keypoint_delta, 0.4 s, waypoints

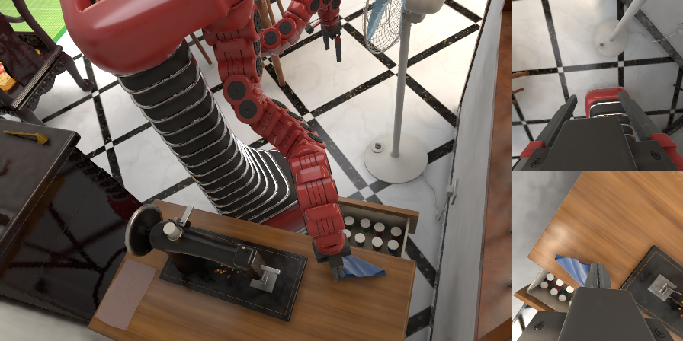R -37 963 297, 3 98 -20, -98 0 -18, 2. L 43 1037 1203, 0 100 0, 42 0 -91, 80. Camera 1811, -21 81 54, 97 26 0

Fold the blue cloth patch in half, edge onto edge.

R501511499505499502496499500 L500500500500500500500500500
